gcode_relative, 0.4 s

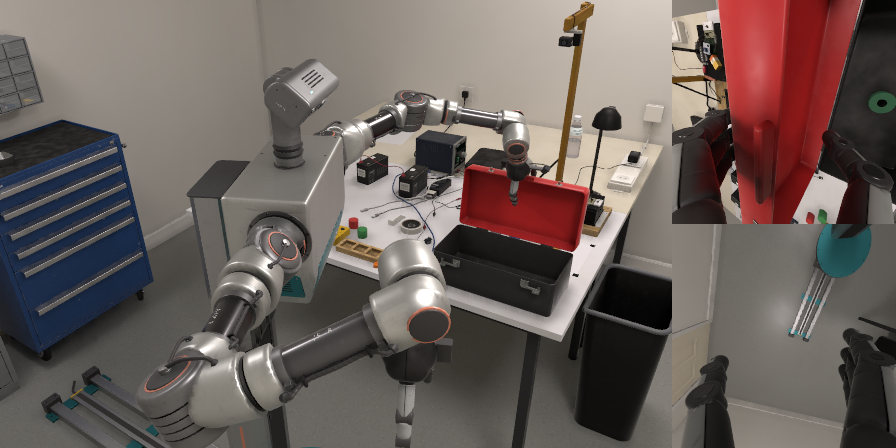R 358 -514 507, 0 0 -100, 0 100 0, 126, tips 0 -75 145, 23 74 147, 0 74 147, -23 74 147. L 613 696 290, 17 43 -89, -34 -82 -46, 91, tips 0 54 145, 23 -54 146, 0 -54 146, -23 -54 146. Base. Camera 410 -1140 1167, -20 85 -49, 98 20 -5

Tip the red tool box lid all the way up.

T2 G91 G1 X10.9 Y28.0 Z-17.1 A0.0 B0.0 C0.0 S92.0
T2 M100 (index) 0.0 0.5 0.9
